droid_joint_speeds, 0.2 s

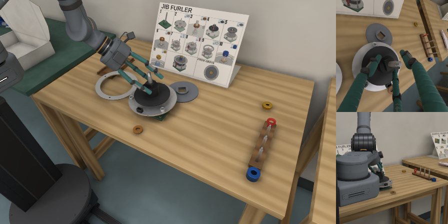R joints -41 -17 43 133 43 -46 99, 496 436 125, 59 33 -74, 64 36 68, 66. Torso joints 810. Base. Camera 921 -99 631, -40 59 -70, 86 51 -6

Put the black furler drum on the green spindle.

[0.00, -0.01, 0.07, -0.03, -0.01, -0.04, 0.04, 0.52, -0.001, 0.000, 0.000, 0.00]
